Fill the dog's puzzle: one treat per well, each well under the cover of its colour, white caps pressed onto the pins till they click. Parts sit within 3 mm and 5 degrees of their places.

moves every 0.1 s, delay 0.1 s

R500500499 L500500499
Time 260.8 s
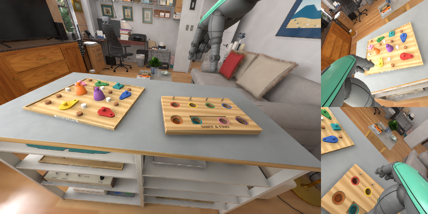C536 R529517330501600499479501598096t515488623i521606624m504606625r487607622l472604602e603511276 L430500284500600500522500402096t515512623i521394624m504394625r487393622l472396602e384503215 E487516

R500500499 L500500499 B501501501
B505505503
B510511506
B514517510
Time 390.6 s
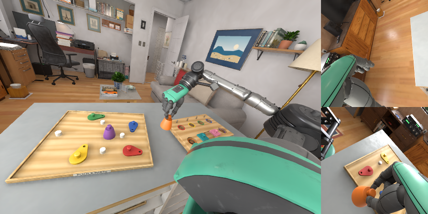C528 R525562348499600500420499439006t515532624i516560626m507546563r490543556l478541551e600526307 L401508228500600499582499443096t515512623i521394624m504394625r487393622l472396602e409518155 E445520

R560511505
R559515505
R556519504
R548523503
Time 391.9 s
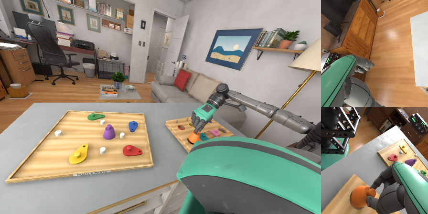C528 R563578352500600500421500439006t515532624i516560626m507546563r490543556l478541551e608526290 L401508228500600499582500443096t515512623i521394624m504394625r487393622l472396602e409518155 E445520

R500505499
R501505499
R501507499
R501508499
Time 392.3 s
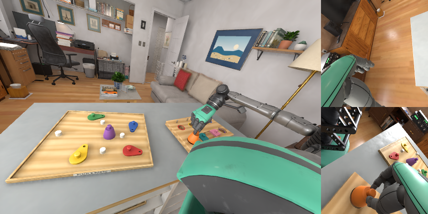C528 R562580352501600504421503439006t515532624i516560626m507546563r490543556l478541551e609526289 L401508228500600499582500443096t515512623i521394624m504394625r487393622l472396602e409518155 E445520

R501507499
R501505499
hold
hold
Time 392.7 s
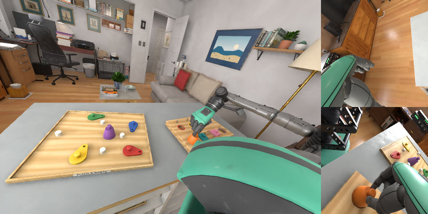C528 R562582352501600504421503439006t515532624i516560626m507546563r490543556l478541551e609527289 L401508228500600499582500443096t515512623i521394624m504394625r487393622l472396602e409518155 E445520

Rt500509498
hold
Rt500507498i501492497
Rt500503499i500498499
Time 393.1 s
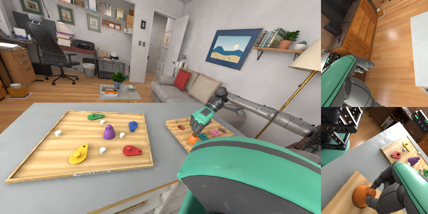C528 R562582352501600504421503439006t515531624i516560626m507546563r490543556l478541551e609527289 L401508228500600499582500443096t515512623i521394624m504394625r487393622l472396602e409518155 E445520

Rt501500500i500501500
Rt501499500i500502501
Rt501498500i500502500
Rt501498500i500502500
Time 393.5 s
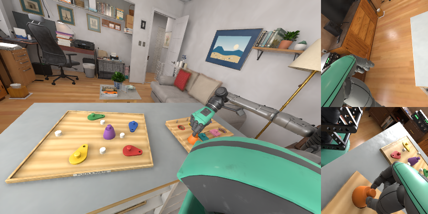C528 R562582352501600504421503439009t515530624i515562626m507546563r490543556l478541551e609527289 L401508228500600499582500443096t515512623i521394624m504394625r487393622l472396602e409518155 E445520

Rt500497500i500503500
Rt500498500i500504500m500500502r500499502l500499501
Rt499499500m500498504r500498504l500499503
Rm500498508r500497505
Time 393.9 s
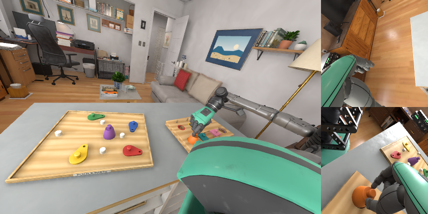C528 R562582352501600504421503439013t516527624i516566626m507545564r490543557l478541552e609527289 L401508228500600499582500443096t515512623i521394624m504394625r487393622l472396602e409518155 E445520

R500499500m500499504r500499506l501499505
R500491500498500500500m500500502
R498484500496500501500m500500502r500500504l500500503
R483483498497502501500l500500502
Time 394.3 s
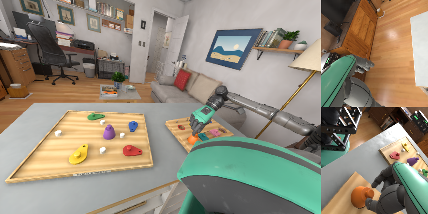C528 R562580352501600502421502439013t515527624i516567626m507544569r490541563l479540557e609527289 L401508228500600499582500443096t515512623i521394624m504394625r487393622l472396602e409518155 E445520

R465487497499504500500l500500502
R451491496500505500500m499500502r500500501
R446495496500507500500m499500502
R445497496500509501500m500500502
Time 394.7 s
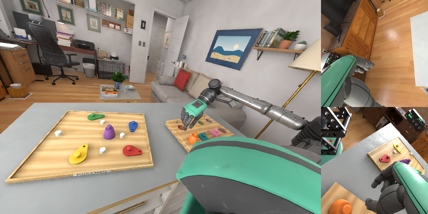C528 R549575351500600500418501443013t515527624i516567626m507543572r491540565l478540559e607526293 L401508228500600499582500443096t515512623i521394624m504394625r487393622l472396602e409518155 E445520

R445498496500509501500i499499500m500500502
R445499495500509501500
R444499495500509501500
R444499495500509501500l500499501
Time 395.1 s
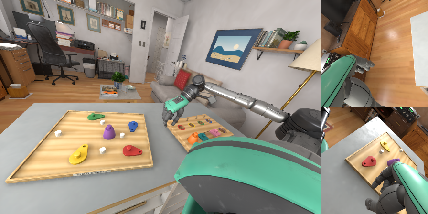C528 R523574349501600500411501455013t515527624i515567626m506543574r491540566l478540559e603526301 L401508228500600499582500443096t515512623i521394624m504394625r487393622l472396602e409518155 E445520

R445500496501509501500
R445501496501510501500
R444502496501510501500
R444503496501509501500
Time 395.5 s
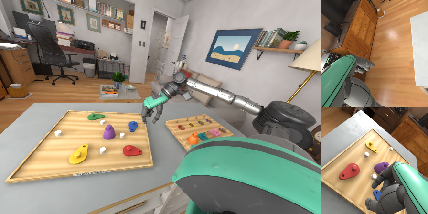C528 R500574347501600500405501467013t515527624i515566626m506543574r491540566l478539560e596528313 L401508228500600499582500443096t515512623i521394624m504394625r487393622l472396602e409518155 E445520

R444503496501509501500
R444504496500509501500
R446505496500509501500
R451507496501508501500
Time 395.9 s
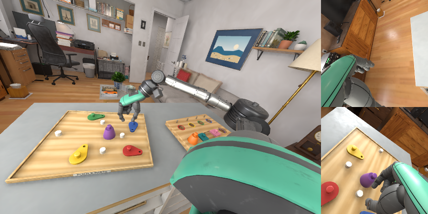C528 R476575346501600499402501479013t515527624i515566626m506543574r491540566l478539560e582535326 L401508228500600499582500443096t515512623i521394624m504394625r487393622l472396602e409518155 E445520

R458509497501506501500
R470509498501504501500
R483509499
R494506499501501501500
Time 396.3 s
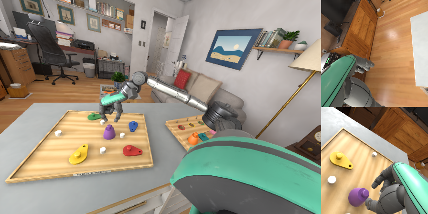C528 R460579344501600499401501487013t515527624i515566626m506543574r491540566l478539560e568544334 L401508228500600499582500443096t515512623i521394624m504394625r487393622l472396602e410518155 E445520

R499503499
hold
R501501500
R502502500
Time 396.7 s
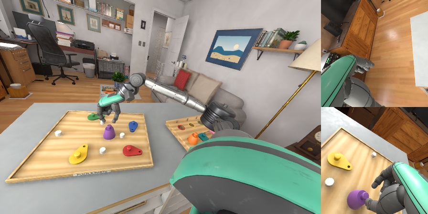C528 R459580344500600500401500487013t515527624i515566626m506543574r491540566l478539560e566545335 L401508228500600499582500443096t515512623i521394624m504394625r487393622l472396602e409518155 E445520

R502510499
R503518498
R502519499
R502514500
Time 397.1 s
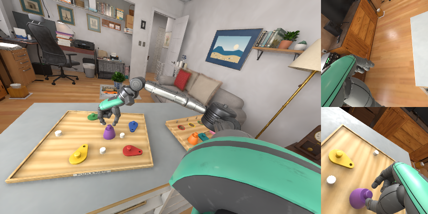C528 R459584344500600500401500487013t515527624i515566626m506543574r491540566l478539560e567545334 L401508228500600499582500443096t515512623i521394624m504394625r487393622l472396602e409518155 E445520

R501507500
hold
hold
Rt500503500i500496500
Rt500505500i501494500
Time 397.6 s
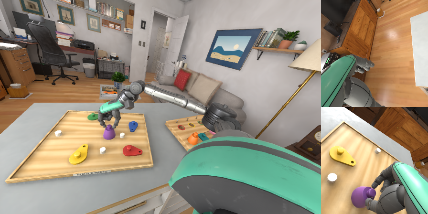C528 R460587344500600500401500487013t515527624i515566626m506543574r491540566l478539560e567545334 L401508228500600499582500443096t515512623i521394624m504394625r487393622l472396602e409518155 E445520

Rt500505500i501493500
Rt500505500i501493500
Rt500502499i500496499
Rt501507498i501492497m500500498r500500499l501501498
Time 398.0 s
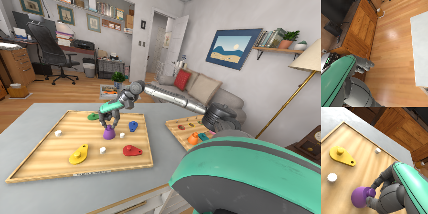C528 R459587344500600500401500487007t515531625i516561626m506543574r491540566l478539560e567545334 L401508228500600499582500443096t515512623i521394624m504394625r487393622l472396602e409518155 E445520

R502499499t501511497i502489496m500500497r500500497
R502491499t501511497i501491497m500500497l501501497
R503482501t501512497i501491497m500500497r500500497
R514477509500502500500m500500497r499500497l500500498
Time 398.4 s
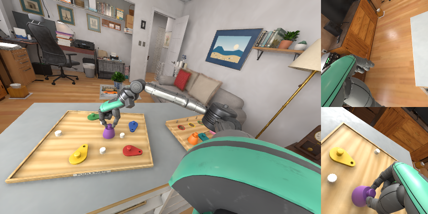C528 R460585344500600500401500487006t515531624i516559625m506543571r491540563l479540557e568545334 L401508228500600499582499443096t515512623i521394624m504394625r487393622l472396602e409518154 E445520

R527477518500505500500m500500497l500500498
R539481525500508501500t501511497m500500497r500500497l500500498
R546486528500510500500
R551490527500511500500m500500497r500501497l500501498
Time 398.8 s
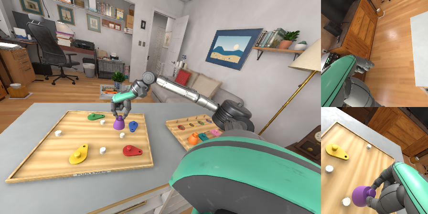C528 R469577351500600500400500494005t515531624i516560625m506544568r490540560l479540555e575540331 L401508228500600499582499443096t515512623i521394624m504394625r487393622l472396602e410518155 E445520

R552492525500511500500e527485480
R553494524500511500500m500500497r500501498l500501498
R553494523500512500500
R554495522500512499500
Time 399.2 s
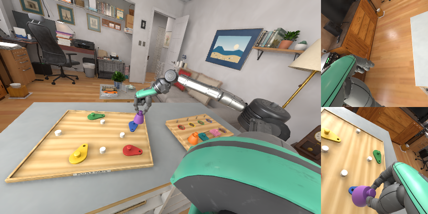C528 R493572364499600500401499512005t515531624i516560625m506544565r490541557l478541552e590530320 L401508228500600499582499443096t515512623i521394624m504394625r487393622l472396602e410518155 E445520

R554496520500512499500m500501498r499501499l500501499
R554498519500512500500
R555498518500512500500
R556498517500512500500
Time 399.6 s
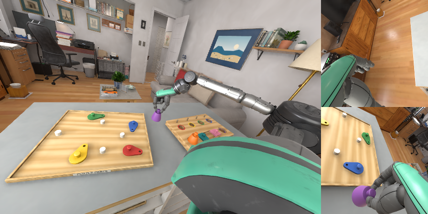C528 R512571371499600500404499527006t515531624i516560625m506545563r490542556l478542552e599525308 L402508228500600499582500443096t515512623i521394624m504394625r487393622l472396602e409518155 E445520

R556498516500511499500
R556499515500511499500
R556500514500512500500
R556500513500512500500
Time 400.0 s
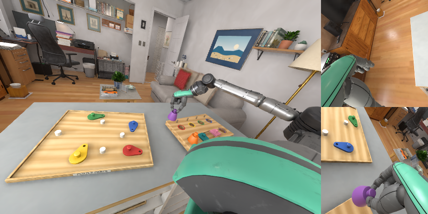C528 R535570379500600500410500543006t515531624i516560625m506545563r490542556l478542551e604523298 L401508228500600499582499443096t515512623i521394624m504394625r487393622l472396602e409518155 E445520

R557500512500512499500
R557500511500512499500
R557501510500512500500
R557502509500512500500
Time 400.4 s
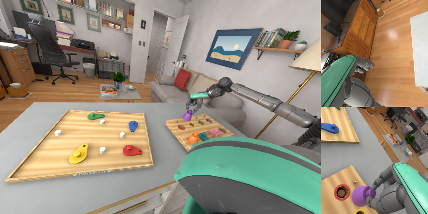C528 R561570385500600500420500560006t515531624i516560625m506545563r490542556l478542551e607523291 L401508228500600499582499443096t515512623i521394624m504394625r487393622l472396602e409518155 E445520

R557502508500512500500
R557502507500512499500
R557503506500512499500
R558504504500512499500
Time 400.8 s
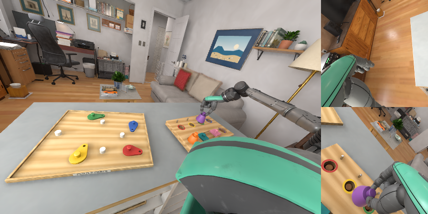C528 R585571389500600500432500573006t515531624i516560625m506545563r490542556l478542551e609524288 L401508228500600499582500443096t515512623i521394624m504394625r487393622l472396602e409518155 E445520

R558505502500512500500
R557506501500512500500
R556507500500512500500
R551509497500510499500
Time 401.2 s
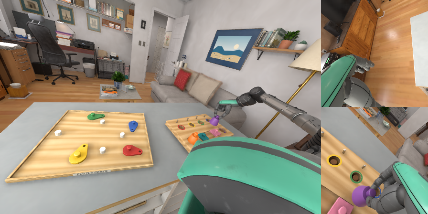C528 R609573390499600500446500584006t515531624i516560625m506545563r490542556l478542551e609527288 L401508228500600499582500443096t515512623i521394624m504394625r487393622l472396602e409518155 E445520

R543510496500507499500
R530510496500504499500
R518510497500502499500
R508507498
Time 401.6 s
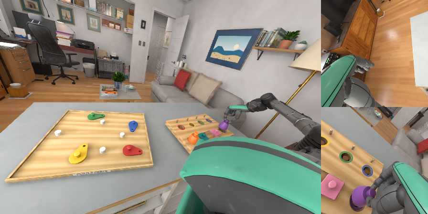C528 R624576389499600500453500588006t515531624i516560625m506545563r490542556l478542551e609530290 L401508228500600499582500443096t515512623i521394624m504394625r487393622l472396602e409518155 E445520

hold
hold
hold
R499502501498500498500
R498504501496500495500
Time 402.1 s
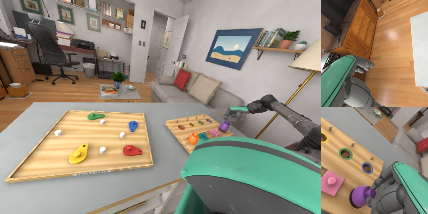C528 R626578389500600500454500589006t515531624i516560625m506545563r490542556l478542551e609531290 L401508228500600499582500443096t515512623i521394624m504394625r487393622l472396602e409518155 E445520

R498506501496500496500
R500506500e497494505
R501507500
R501507500
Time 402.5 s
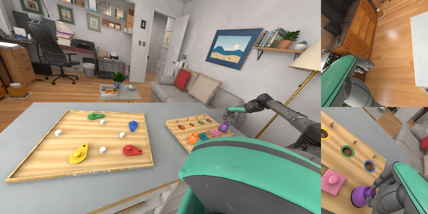C528 R625579389505600495454506589006t515531624i516560625m506545563r490542556l478542551e608529292 L401508228500600499582499443096t515512623i521394624m504394625r487393622l472396602e410518155 E445520

R501507499
R501505499
hold
R501501500
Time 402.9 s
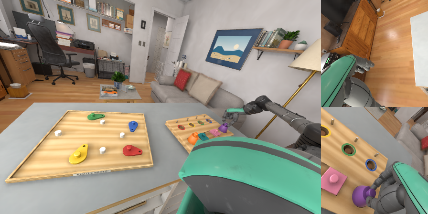C528 R625582389505600495454506589006t515531624i516560625m506545563r490542556l478542551e608530292 L401508228500600499582499443096t515512623i521394624m504394625r487393622l472396602e409518155 E445520

hold
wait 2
Rt502511496r500501499
hold
R500501500
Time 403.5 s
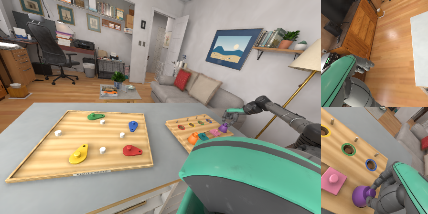C528 R625582389505600495454506589006t515531624i516560625m506545563r490542556l478542551e608530292 L401508228500600499582500443096t515512623i521394624m504394625r487393622l472396602e409518155 E445520

hold
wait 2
Rt501505499i501495499
Rt500501500i500500501
Rt500499500i500501500
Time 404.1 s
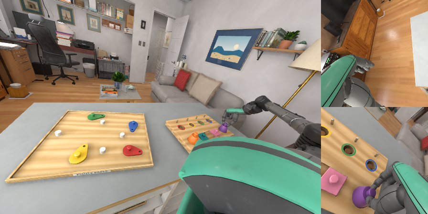C528 R625582389505600495454506589006t516531624i516560625m506545563r490543556l478542551e608530292 L401508228500600499582500443096t515512623i521394624m504394625r487393622l472396602e409518155 E445520

Rt500499500i500502500
Rt500498500i500502499
Rt500497500i499503500
Ri499502500
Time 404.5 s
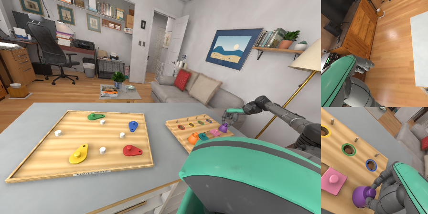C528 R625583389505600495454506589010t515529624i516563626m506545563r490543556l478542551e608530292 L401508228500600499582500443096t515512623i521394624m504394625r487393622l472396602e409518155 E445520

hold
Rt500501500i500502500m500500502r500499502l500499501
Rt500501500m500499507r500498506l501497503
R502496499502500502500m500499505r500499504l501497505
R502487498504500504500m500499507r500499507l501499505
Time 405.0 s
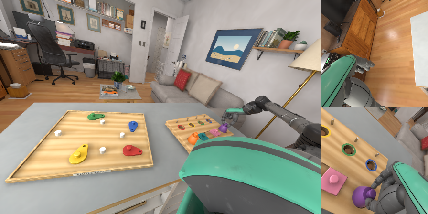C528 R625582389505600495454506589012t515528624i515566626m507544565r490542558l478541552e608530292 L401508228500600499582500443096t515512623i521394624m504394625r487393622l472396602e409518155 E445520

R492483496504500504500m500500505l500500504
R473486493t500499500m500500505r500499505
R457491490501499501500r500500502l500500502
R449494487501498501500m500500502
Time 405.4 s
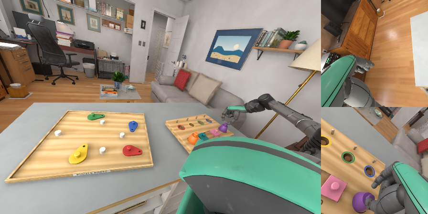C528 R619577388501600500454501589012t515528624i515566626m507543572r490540565l478539558e610529287 L401508228500600499582500443096t515512623i521394624m504394625r487393622l472396602e409518155 E445520

R448496485500497501500l501500501
R448498484500497501500e498481486
R448499483500497500500
R447499482500497500500
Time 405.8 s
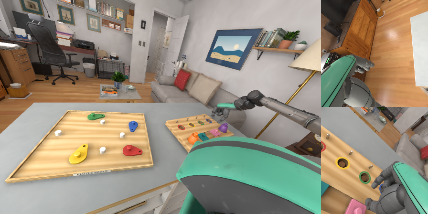C528 R598575382500600500451500587013t515527624i515566626m507543574r490540566l479539559e611523277 L401508228500600499582500443096t515512623i521394624m504394625r487393622l472396602e409518155 E445520

R447499482500496501500
R448500481500496501500e497488499
R449500481499497501500e499497502
R449500481500497501500e500500505
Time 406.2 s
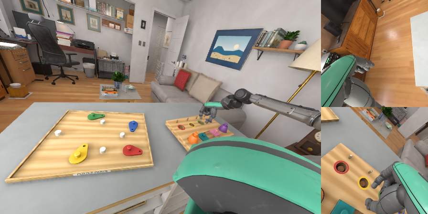C528 R575574374501600501447500585013t515527624i515566626m507543574r490540566l479539559e610516272 L401508228500600499582499443096t515512623i521394624m504394625r487393622l472396602e410518155 E445520

R449501480500497501500e497495508
R449501479500497501500e497494512
R449502479499497500500e500506517
R449500480500497500500e500509522
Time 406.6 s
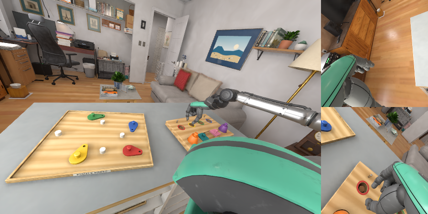C528 R553575366500600500443500582013t515527624i515566626m507543574r490540566l479539559e610516272 L401508228500600499582499443096t515512623i521394624m504394625r487393622l472396602e409518155 E445520

R449501479500497501500e496501526
R449501478500497501500e493492529
R450502478500497500500
R450502478500497500500
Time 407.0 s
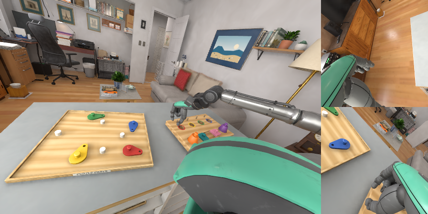C528 R534575358500600500440500580013t515527624i515566626m507543574r490540566l479539559e609517278 L402508228500600499582500443096t515512623i521394624m504394625r487393622l472396602e409518155 E445520

R450503477500497501500
R450503477500497501500
R450503476500497501500e479510556
R450504476500497501500
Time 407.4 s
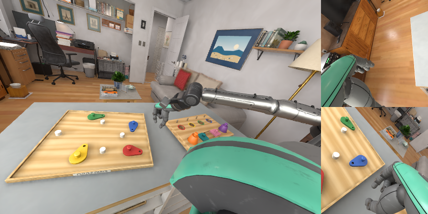C528 R510576348501600500436500577013t515527624i515566626m507543574r490540566l479539559e604514292 L401508228500600499582500443096t515512623i521394624m504394625r487393622l472396602e409518155 E445520

R451504476500497501500
R451505475500497500500
R451505475500497500500
R451506475500497501500
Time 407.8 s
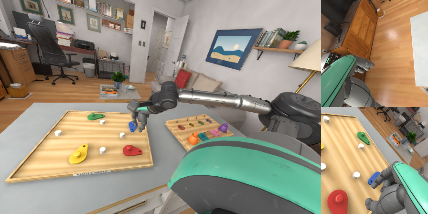C528 R489577338501600500433500574013t515527624i515566626m507543574r490540566l479539559e593522314 L401508228500600499582500443096t515512623i521394624m504394625r487393622l472396602e409518155 E445520

R452506474500497501500
R452507473500497500500e427567538
R452509472500497500500e425558525
R452511471500496500500
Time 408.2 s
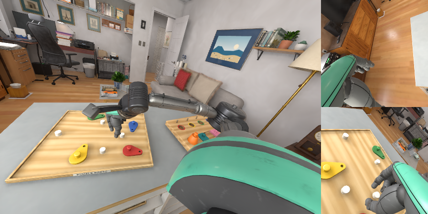C528 R471579329500600500431500572013t515527624i515566626m507543574r490540566l479539559e569546333 L401508228500600499582500443096t515512623i521394624m504394625r487393622l472396602e409518155 E445520

R456513472
R462515474500497500500
R472515480
R484515487
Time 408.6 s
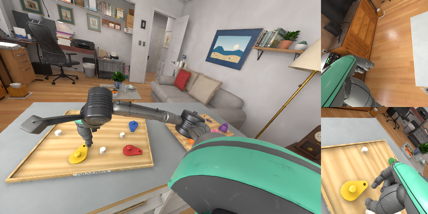C528 R450585316501600500427501569013t515527624i515566626m507543574r490540566l479539559e542561336 L402508228500600499582500443096t515512623i521394624m504394625r487393622l472396602e410518155 E445520

R493511494
hold
R501501499
hold
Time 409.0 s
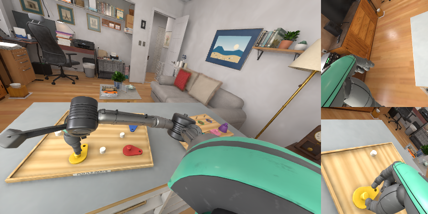C528 R445589313500600500427500568013t515527624i515566626m507543574r490540566l479539559e537564335 L402508228500600499582500443096t515512623i521394624m504394625r487393622l472396602e410518155 E445520

hold
R501509500
R502518499
R502519499
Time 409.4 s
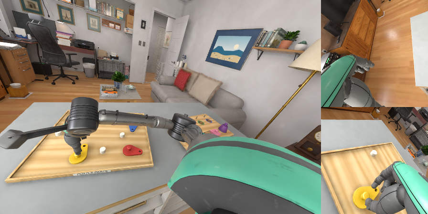C528 R445590313500600500427500568013t515527624i515566626m507543574r490540566l479539559e537564335 L402508228500600499582500443096t515512623i521394624m504394625r487393622l472396602e410518155 E445520

R502514499
R502508500
hold
hold
